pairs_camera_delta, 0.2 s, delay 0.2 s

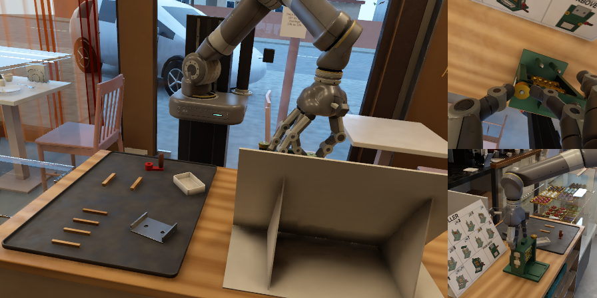R 221 7 799, -9 91 39, -99 -4 -14, 22, tips 0 -24 175, 30 95 176, 0 21 177, -30 95 176. Base. Camera 464, 9 -92 -39

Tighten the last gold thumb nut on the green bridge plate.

position x=+0 y=-1 z=+0 rotation rx=+0.4 ry=-4.0 rz=-1.7 grip=+5 thumb thumb_x=+0 thumb_y=-3 thumb_z=+0 index index_x=+0 index_y=+1 index_z=+0 middle middle_x=+0 middle_y=+3 middle_z=+1 ring ring_x=+0 ring_y=+0 ring_z=-1 | base forward=+0 left=+0 turn_left=+0.0
